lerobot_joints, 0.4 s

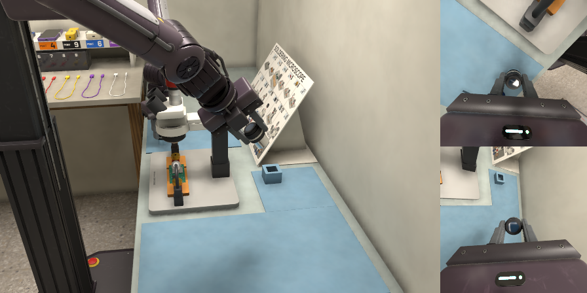R joints 84 88 -126 126 -10 -16 -172, 424 -252 278, 56 35 -75, 80 0 60, 35. L joints 52 51 -124 103 -28 -34 -110, 220 232 40, 0 0 -100, -86 -51 0, 35. Torso joints 886. Base. Camera 269 -968 655, 10 86 -49, 99 -12 -1
{"right_j1.pos": 84.2, "right_j2.pos": 88.2, "right_j3.pos": -126.2, "right_j4.pos": 125.7, "right_j5.pos": -10.5, "right_j6.pos": -15.7, "right_j7.pos": -172.5, "right_grip.pos": 32, "left_j1.pos": 51.9, "left_j2.pos": 51.1, "left_j3.pos": -124.0, "left_j4.pos": 103.1, "left_j5.pos": -27.7, "left_j6.pos": -34.5, "left_j7.pos": -110.5, "left_grip.pos": 32, "t1.pos": 885.9, "forward.pos": 0.0, "left.pos": 0.0, "turn_left.pos": 0.0}

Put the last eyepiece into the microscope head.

{"right_j1.pos": 84.2, "right_j2.pos": 88.3, "right_j3.pos": -126.2, "right_j4.pos": 125.7, "right_j5.pos": -10.4, "right_j6.pos": -15.7, "right_j7.pos": -172.6, "right_grip.pos": 16, "left_j1.pos": 55.2, "left_j2.pos": 55.6, "left_j3.pos": -123.3, "left_j4.pos": 110.0, "left_j5.pos": -31.9, "left_j6.pos": -36.3, "left_j7.pos": -109.1, "left_grip.pos": 16, "t1.pos": 885.9, "forward.pos": -0.1, "left.pos": 0.1, "turn_left.pos": 0.0}
